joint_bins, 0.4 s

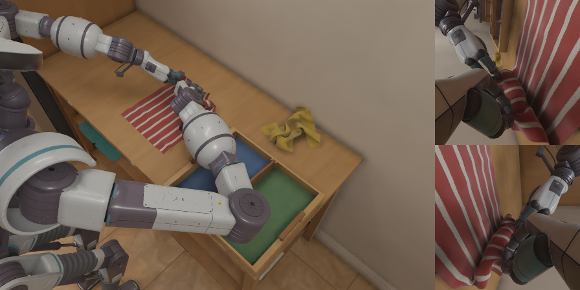R joints 92 45 -79 119 31 -42 -19, 728 2 93, 78 0 -62, 0 100 0, 0, tips 22 51 151, 30 70 153, 6 68 153. L joints 104 62 -93 119 42 -23 -25, 736 153 94, 78 0 -62, 0 100 0, 0, tips 23 -52 151, 30 -72 154, 6 -69 153. Torso joints 410. Base. Camera 80 -760 1114, 41 42 -81, 71 -71 -1

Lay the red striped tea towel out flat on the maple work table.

107 133 131 144 86 126 141 0 128 128 128 128 128 128 128 128 128 93 136 150 144 76 125 153 1 128 128 128 128 128 128 128 128 128 128 128 128 128
